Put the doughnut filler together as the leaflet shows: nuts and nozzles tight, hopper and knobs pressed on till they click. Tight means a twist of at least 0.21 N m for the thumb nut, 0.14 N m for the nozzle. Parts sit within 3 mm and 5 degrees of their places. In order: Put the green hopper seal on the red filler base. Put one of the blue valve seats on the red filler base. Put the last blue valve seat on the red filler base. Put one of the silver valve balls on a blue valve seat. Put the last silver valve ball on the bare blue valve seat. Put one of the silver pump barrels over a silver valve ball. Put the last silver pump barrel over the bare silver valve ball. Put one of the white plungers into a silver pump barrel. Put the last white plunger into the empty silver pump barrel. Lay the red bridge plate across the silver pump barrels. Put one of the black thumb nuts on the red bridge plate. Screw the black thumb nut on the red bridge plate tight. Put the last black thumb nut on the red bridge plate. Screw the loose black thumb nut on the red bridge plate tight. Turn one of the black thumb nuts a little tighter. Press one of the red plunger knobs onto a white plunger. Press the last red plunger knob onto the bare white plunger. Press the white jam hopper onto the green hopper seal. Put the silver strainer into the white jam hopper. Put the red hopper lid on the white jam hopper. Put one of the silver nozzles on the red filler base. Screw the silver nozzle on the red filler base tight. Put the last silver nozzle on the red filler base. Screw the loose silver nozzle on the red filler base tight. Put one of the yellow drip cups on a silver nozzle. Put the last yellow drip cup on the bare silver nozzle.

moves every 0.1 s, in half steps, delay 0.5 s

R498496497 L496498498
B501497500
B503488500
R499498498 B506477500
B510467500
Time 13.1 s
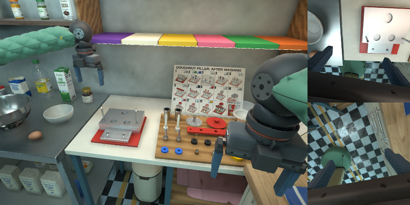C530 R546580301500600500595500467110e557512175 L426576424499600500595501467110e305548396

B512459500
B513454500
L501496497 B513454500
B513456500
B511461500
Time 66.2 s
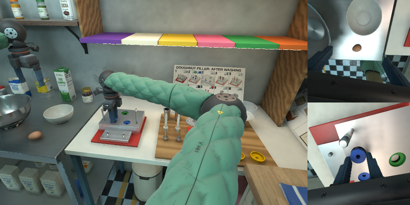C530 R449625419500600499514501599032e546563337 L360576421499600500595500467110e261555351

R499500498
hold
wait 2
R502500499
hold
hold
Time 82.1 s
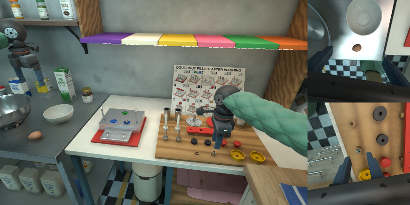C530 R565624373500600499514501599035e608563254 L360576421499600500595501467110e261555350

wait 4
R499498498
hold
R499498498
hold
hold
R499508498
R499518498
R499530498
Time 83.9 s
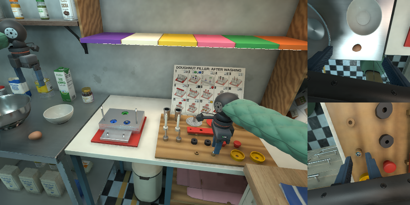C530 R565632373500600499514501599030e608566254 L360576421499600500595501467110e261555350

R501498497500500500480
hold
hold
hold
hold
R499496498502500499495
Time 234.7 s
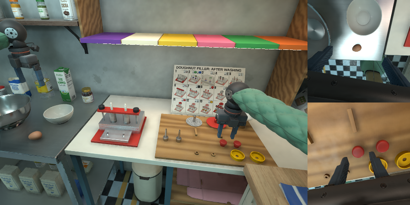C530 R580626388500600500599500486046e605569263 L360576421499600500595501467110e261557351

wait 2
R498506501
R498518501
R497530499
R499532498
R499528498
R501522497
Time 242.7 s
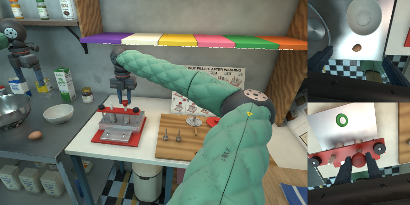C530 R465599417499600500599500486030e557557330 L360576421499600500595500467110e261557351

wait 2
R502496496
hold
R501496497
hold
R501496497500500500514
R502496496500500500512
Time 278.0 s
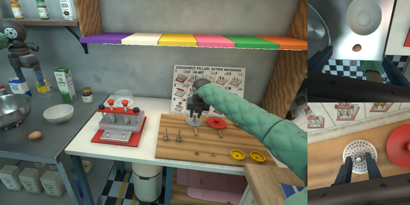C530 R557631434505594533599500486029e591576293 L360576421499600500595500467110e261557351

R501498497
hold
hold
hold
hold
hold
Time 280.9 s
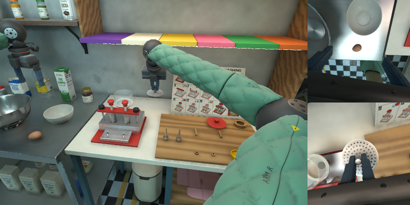C530 R496587438505594533599500486013e568554320 L360576421499600500595500467110e261557351

R427502502e446506538
R448512501e456512531
R471518500e469518522
R484518498501500502500e479520516
R498512497e488512508
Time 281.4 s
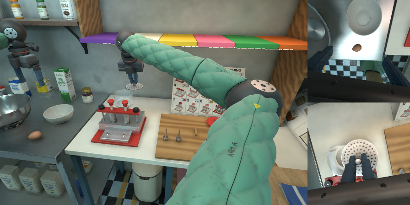C530 R470580439505594533599500486013e553549332 L360576421499600500595500467110e261557351

Re490506507
hold
hold
R501504497
R501510497
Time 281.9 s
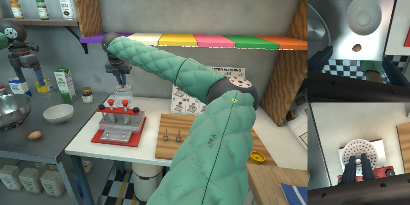C530 R459585440505594534599500486013e549551335 L360576421499600500595501467110e261557351

R501518497
R501522497
R501518497
R501510497
R501504497
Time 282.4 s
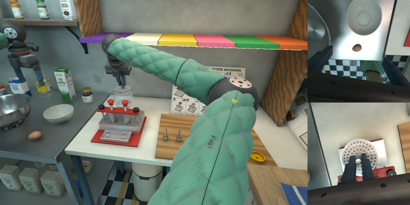C530 R459585440505594534599500486013e549551335 L360576421499600500595500467110e261557351

R501504494
hold
R501498497
hold
hold
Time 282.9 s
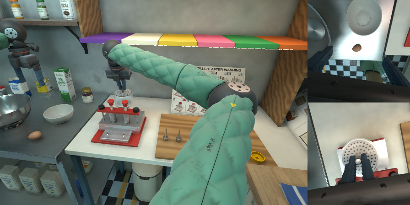C530 R459590440505594534599500486013e549554335 L360576421499600500595500467110e261557351

R502498496
R502500496
R501510497
R501518497
R501530497
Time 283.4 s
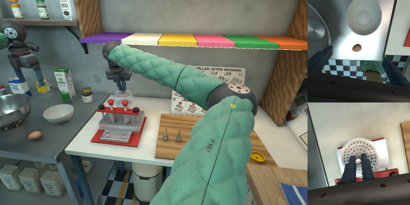C530 R459591440505594534599500486013e549554335 L360576421499600500595500467110e261557351

R501534497
R501536497
R502534496
R502528496
R502518496e492510505
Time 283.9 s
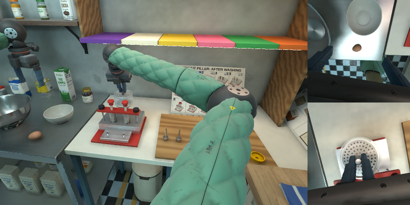C530 R459596440505594534599500486013e549557335 L360576421499600500595500467110e261557351

Re490506507
hold
hold
hold
R501498497500500500514
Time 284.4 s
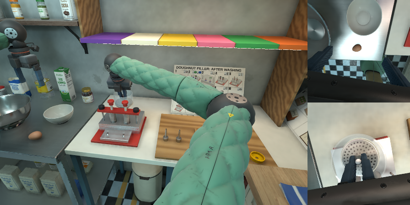C530 R459604440505594534599500486013e550561335 L360576421499600500595500467110e261557351

R501498497500500500510
hold
hold
hold
hold
R501484497
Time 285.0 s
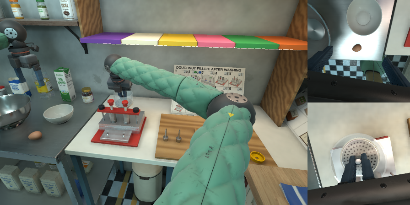C530 R459604440505594534599500486027e550561335 L360576421499600500595500467110e261557351

R501472497
R501454497
R502444496
R505432497e487470506
R515430497e491468504
R544438495e512476490
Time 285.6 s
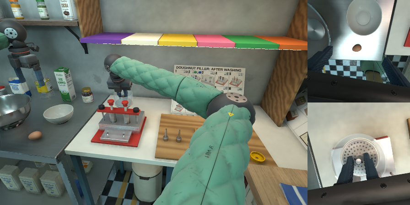C530 R459602440505594534599500486023e550560335 L360576421499600500595500467110e261557351

R578458492500500500503e536492474
R608478489e551504464
R618494487500500500507e556512458
R618504487e555516457
R618510490500500500503
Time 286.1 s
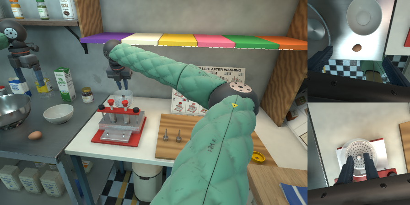C530 R463587440505594534599500486023e551552334 L360576421499600500595500467110e261557351

R613514491
R613516491500500500503
R619520489e544522457
R617524488500502500503e541520457
R619524489e536520460
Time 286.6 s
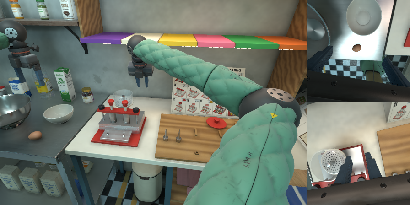C530 R491586438504594534599500486033e568553321 L360576421499600500595501467110e261557351

R610526490502500499503e530524466
R610530490e529526464
R610530490e525522469
R612536489e522530471
R612534492e520528472
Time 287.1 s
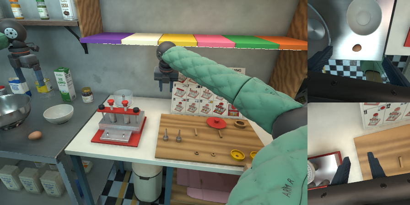C530 R521592436504594534599500486039e581558308 L360576421499600500595500467110e261557351

R610542490e517528475
R608542489500500500505e512524482
R608542489e511524483
R603546490500500500497e507528488
R596554490e505528490
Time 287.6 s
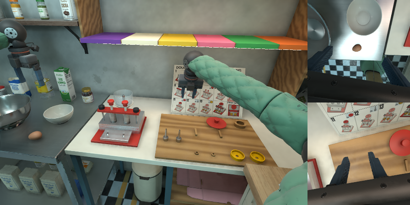C530 R550601434505594534599500486042e589563296 L360576421499600500595500467110e261557351

R587554491
R565550493
R544542495
R526532495
R514524496
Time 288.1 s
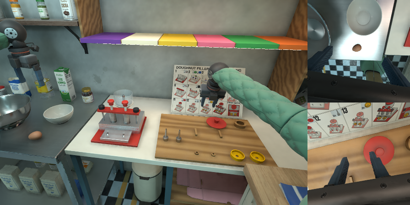C530 R576613432504594534599500486043e594568288 L360576421499600500595500467110e261557350

R503512498
hold
hold
hold
hold
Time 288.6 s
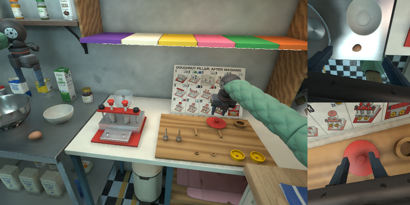C530 R587624432505594534599500486043e595573286 L360576421499600500595501467110e261557351

R500506493
R498518489
R500530488
R499532491
R498530494
R498522497
R501510497
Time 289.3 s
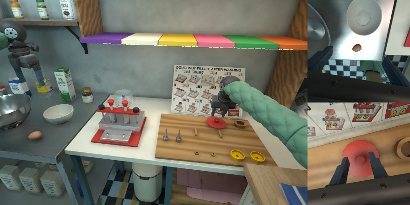C530 R586626431505594534599500486043e596575285 L360576421499600500595500467110e261557351

hold
R501496497
R499496498500500500476
hold
hold
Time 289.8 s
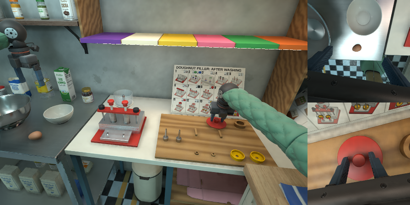C530 R586634430505594534599500486043e596578285 L360576421499600500595500467110e261557351

hold
hold
hold
hold
R501498497500500500490
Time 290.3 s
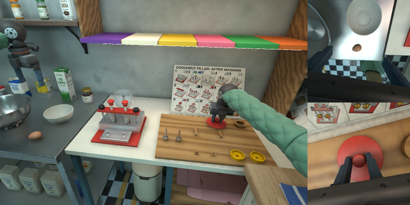C530 R586634430505594534599500486027e596578285 L360576421499600500595500467110e261557351

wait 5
R501486497
R498472497e493490514
R487452499e492480517
R471440500
R445432503
R424430504
R408432505e479478540
R403438506e477478541
R401440505e475478542
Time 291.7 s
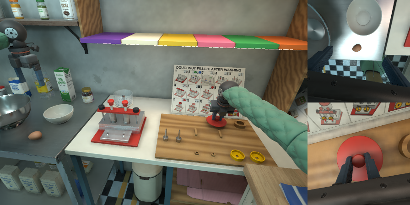C530 R584627430505594534599500486026e596574285 L360576421499600500595501467110e261557350

R398446505e471482547
R399444506e467482552
R397450507e464486555
R396454506e463486553
R395454507e460480555
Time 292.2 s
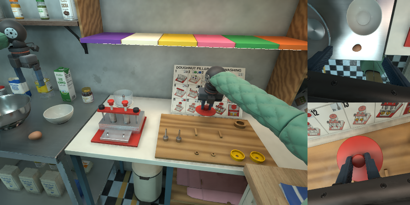C530 R563611432505594534599500486026e593567291 L360576421499600500595500467110e261557351

R393458505
R393456505
R393462505
R393462508e445482562
R395464507e444484560
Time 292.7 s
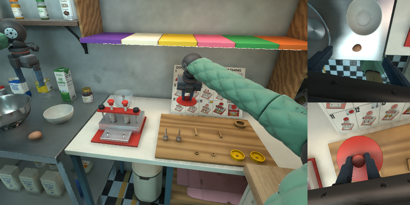C530 R537599434505594534599500486026e586561301 L360576421499600500595500467110e261558351

R392464506e441484560
R395472504e438490559
R392472506e432486561
R393474508e430490560
R392476506e429490556
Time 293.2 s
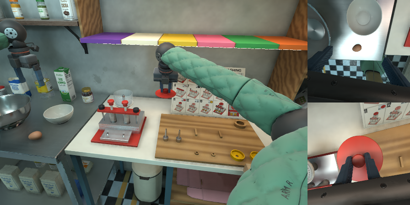C530 R509590436505594533599500486026e574556314 L360576421499600500595501467110e261557351

R397486503e430494553
R406494502e434500548
R425504502e442508543
R443514501e454514532
R466520499
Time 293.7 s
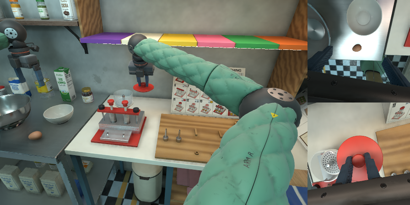C530 R481583439505594533599500486026e560551327 L360576421499600500595500467110e261557351

R483520497
R495512496
hold
hold
hold
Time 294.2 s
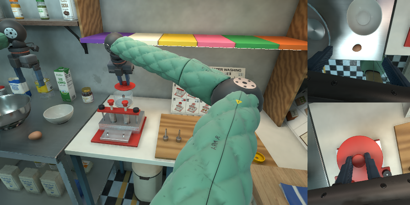C530 R461585440505594534599500486026e549551335 L360576421499600500595500467110e261557351

hold
R502502499
R502508499
R502514499
R502516499
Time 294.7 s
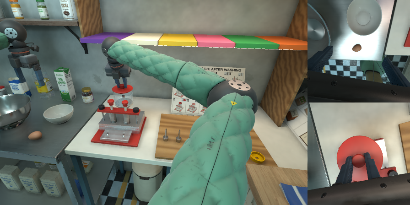C530 R459587440505594534599500486026e549552335 L360576421499600500595500467110e261557351

R502512496
R502508496
R502506496
R501506497
hold
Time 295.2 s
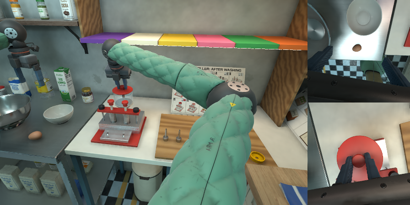C530 R459590440505594534599500486026e549554335 L360576421499600500595500467110e261557351

R501498497
hold
hold
hold
R502498496
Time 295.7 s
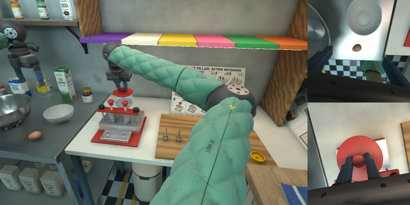C530 R459593440505594534599500486026e549555335 L360576421499600500595500467110e261557351

R502502496
R501504497500500500514
R501502497500500500510
hold
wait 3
R501484497
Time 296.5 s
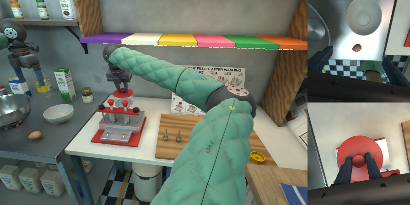C530 R459594440505594533599500486039e549556335 L360576421499600500595500467110e261557351

R502470496
R511456488500498500500e499480498
R527454475496494501503
R554466455491488501500
R575486436487484502494
R591508426484480501500
R591520426484480501488e568522446
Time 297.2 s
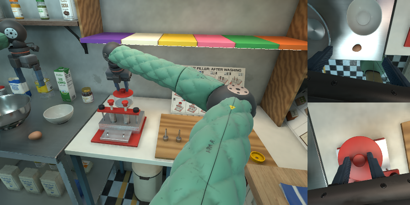C530 R459590440505594534599500486036e550553335 L360576421499600500595500467110e261557351

R589530425481480500500
R586536427483480499500
R586544427483480499500
R588548430483480499500e552530444
R586554430483480497500
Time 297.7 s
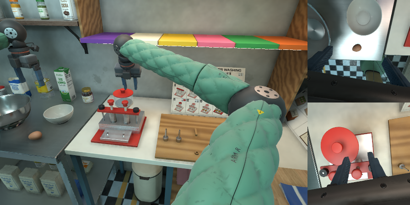C530 R476587427500597525600500499028e566554322 L360576421499600500595501467110e261557351

R579558434486482497503
R570560442486484497500
R561562451489488498496
R544558464492490498500
R530550476494494499500e508518487
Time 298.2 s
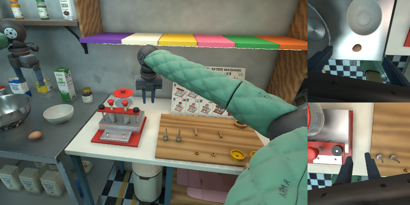C530 R498597409498599511599500517027e582560306 L360576421499600500595500467110e261557351

R516538487e502512496
R507524493e496514505
hold
R502504496
R501498497500500500500
